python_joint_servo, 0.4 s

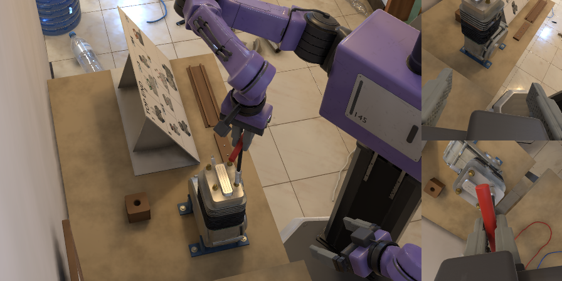R joints 114 59 93 121 66 130 2, 390 -200 458, 0 0 -100, -27 96 0, 13. L joints 106 65 70 124 -28 -52 -48, 395 63 365, -10 -80 -59, -99 13 0, 94. Torso joints 830. Base. Camera 1100 268 1592, -47 -37 -80, -66 75 5
right.servo_j([1.990, 1.035, 1.622, 2.113, 1.150, 2.273, 0.030])
right.gripper.move(0.013)
left.servo_j([1.847, 1.127, 1.221, 2.167, -0.485, -0.916, -0.839])
left.gripper.move(0.094)
torso.move(0.830)
base.move(0.000, 0.000, 0.000)

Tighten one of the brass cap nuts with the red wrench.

right.servo_j([2.053, 1.031, 1.552, 2.106, 1.198, 2.227, -0.897])
right.gripper.move(0.010)
left.servo_j([1.845, 1.127, 1.220, 2.168, -0.486, -0.915, -0.841])
